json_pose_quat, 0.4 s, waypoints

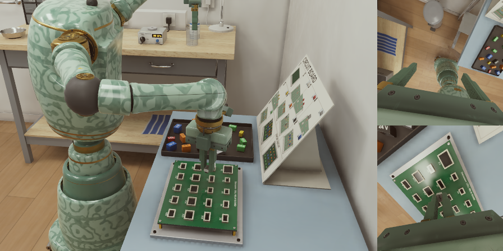R 481 -454 89, 0 1 -100, 92 -38 0, 12. L 427 210 318, 0 0 -100, 0 -100 0, 110. Base. Camera 461 -1265 654, -3 88 -48, 100 4 0
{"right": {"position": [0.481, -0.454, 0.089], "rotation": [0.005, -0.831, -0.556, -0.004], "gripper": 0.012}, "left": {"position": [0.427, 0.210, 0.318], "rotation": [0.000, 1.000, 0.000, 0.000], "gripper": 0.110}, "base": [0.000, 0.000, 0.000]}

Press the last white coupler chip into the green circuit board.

{"right": {"position": [0.490, -0.490, 0.072], "rotation": [0.001, -0.742, -0.670, -0.004], "gripper": 0.000}, "left": {"position": [0.428, 0.211, 0.317]}}
